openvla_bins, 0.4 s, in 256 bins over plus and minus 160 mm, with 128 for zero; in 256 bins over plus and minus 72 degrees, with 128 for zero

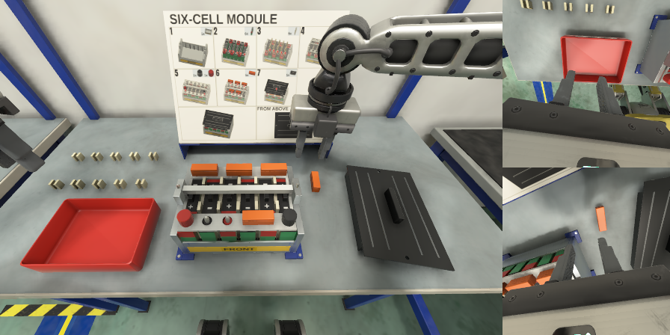R 129 -34 436, 0 66 75, 100 7 -6, 38. L -342 -11 292, 0 66 75, 99 13 -11, 36. Base. Head 0 49. Camera 430, 0 -66 -75

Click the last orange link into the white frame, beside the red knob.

155 150 160 128 128 129 89 128 128 128 128 128 128 83 128 128 128 128 128
